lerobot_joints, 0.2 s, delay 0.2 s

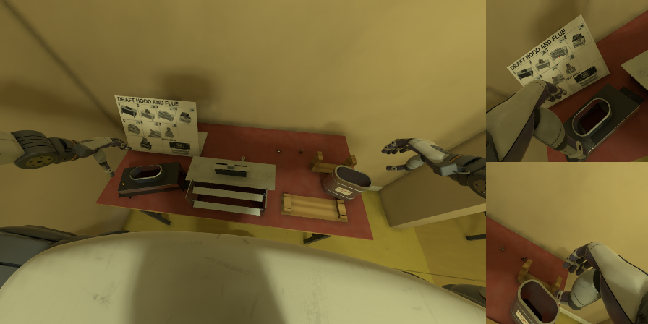R joints 33 103 -59 118 64 -11 40, 471 -431 331, 24 20 -95, 97 4 26, 41, tips 15 19 124, 21 75 125, 4 75 125, -12 76 121, -28 77 109. L joints -6 119 -45 113 64 3 52, 388 504 271, -2 -12 -99, -100 -4 2, 96, tips 16 12 123, 21 -106 124, 4 -107 125, -13 -107 122, -28 -105 102. Torso joints 799. Base. Camera 121 8 776, 53 7 -85, 13 -99 0
{"right_j1.pos": 33.0, "right_j2.pos": 102.9, "right_j3.pos": -58.8, "right_j4.pos": 117.8, "right_j5.pos": 63.8, "right_j6.pos": -11.1, "right_j7.pos": 40.3, "right_grip.pos": 43, "right_thumb_x.pos": 14.8, "right_thumb_y.pos": 18.6, "right_thumb_z.pos": 124.5, "right_index_x.pos": 20.7, "right_index_y.pos": 75.1, "right_index_z.pos": 125.4, "right_middle_x.pos": 4.1, "right_middle_y.pos": 74.7, "right_middle_z.pos": 125.4, "right_ring_x.pos": -12.4, "right_ring_y.pos": 75.6, "right_ring_z.pos": 121.4, "right_little_x.pos": -28.0, "right_little_y.pos": 77.0, "right_little_z.pos": 109.1, "left_j1.pos": -6.3, "left_j2.pos": 118.7, "left_j3.pos": -45.4, "left_j4.pos": 113.3, "left_j5.pos": 63.7, "left_j6.pos": 3.2, "left_j7.pos": 51.6, "left_grip.pos": 100, "left_thumb_x.pos": 15.6, "left_thumb_y.pos": 12.1, "left_thumb_z.pos": 122.9, "left_index_x.pos": 20.9, "left_index_y.pos": -105.7, "left_index_z.pos": 124.2, "left_middle_x.pos": 4.4, "left_middle_y.pos": -106.6, "left_middle_z.pos": 125.4, "left_ring_x.pos": -12.6, "left_ring_y.pos": -107.2, "left_ring_z.pos": 121.8, "left_little_x.pos": -28.1, "left_little_y.pos": -104.5, "left_little_z.pos": 102.1, "t1.pos": 798.8, "forward.pos": 0.0, "left.pos": 0.0, "turn_left.pos": 0.0}

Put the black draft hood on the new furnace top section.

{"right_j1.pos": 33.2, "right_j2.pos": 102.9, "right_j3.pos": -59.0, "right_j4.pos": 117.9, "right_j5.pos": 63.2, "right_j6.pos": -11.2, "right_j7.pos": 40.8, "right_grip.pos": 43, "right_thumb_x.pos": 14.7, "right_thumb_y.pos": 18.8, "right_thumb_z.pos": 124.5, "right_index_x.pos": 20.7, "right_index_y.pos": 75.6, "right_index_z.pos": 125.8, "right_middle_x.pos": 4.1, "right_middle_y.pos": 74.6, "right_middle_z.pos": 125.4, "right_ring_x.pos": -12.4, "right_ring_y.pos": 75.6, "right_ring_z.pos": 121.4, "right_little_x.pos": -28.5, "right_little_y.pos": 77.6, "right_little_z.pos": 108.7, "left_j1.pos": 17.0, "left_j2.pos": 101.1, "left_j3.pos": -56.8, "left_j4.pos": 116.1, "left_j5.pos": 36.5, "left_j6.pos": -25.8, "left_j7.pos": 66.8, "left_grip.pos": 100, "left_thumb_x.pos": 15.6, "left_thumb_y.pos": 12.0, "left_thumb_z.pos": 122.9, "left_index_x.pos": 20.9, "left_index_y.pos": -105.7, "left_index_z.pos": 124.3, "left_middle_x.pos": 4.3, "left_middle_y.pos": -106.6, "left_middle_z.pos": 125.4, "left_ring_x.pos": -12.6, "left_ring_y.pos": -107.2, "left_ring_z.pos": 121.9, "left_little_x.pos": -28.4, "left_little_y.pos": -104.1, "left_little_z.pos": 102.6, "t1.pos": 799.5, "forward.pos": 0.1, "left.pos": 0.0, "turn_left.pos": 0.0}
